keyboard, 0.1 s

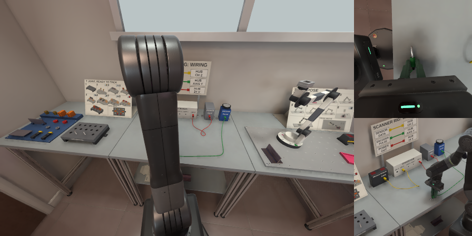R -67 573 450, -14 99 -1, -4 0 100, 14. Base. Head -6 36. Camera 589, 0 59 81, 100 0 0

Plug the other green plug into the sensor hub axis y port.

> r4 w1 x1
